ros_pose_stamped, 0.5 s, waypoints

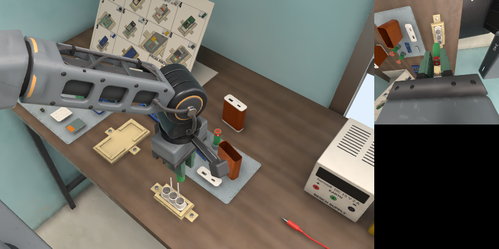R 432 -179 176, 0 0 -100, -100 2 0, 17. Camera 134 -426 732, 52 40 -75, 61 -80 -1
pose: {position: {x: 0.4315, y: -0.1789, z: 0.1762}, orientation: {x: -0.699, y: 0.715, z: 0.001, w: 0.001}}
gripper: {position: 0.0171}

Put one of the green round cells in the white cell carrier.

pose: {position: {x: 0.4258, y: -0.1798, z: 0.1590}, orientation: {x: -0.694, y: 0.720, z: 0.003, w: -0.001}}
gripper: {position: 0.0111}
